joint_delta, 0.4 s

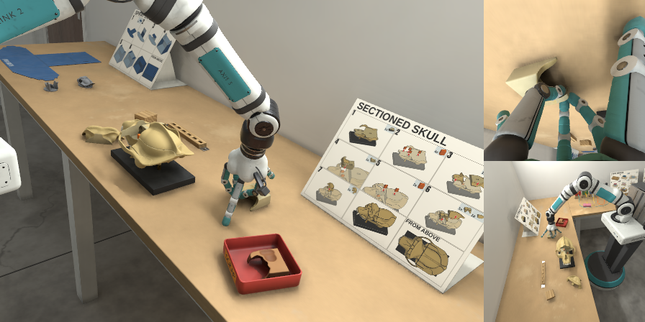R joints 25 54 84 25 45 -144, 648 -191 905, 13 27 -95, -20 95 24, 7, tips 0 -11 146, 112 -36 130, 7 10 146, -7 9 146, -107 -35 135. Torso joints 775. Base. Camera -46 -749 1461, 69 56 -46, 67 -73 11

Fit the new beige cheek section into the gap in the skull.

R502481513511504491499t500524483i490504508m488482486r513483486l510503507 B500500500
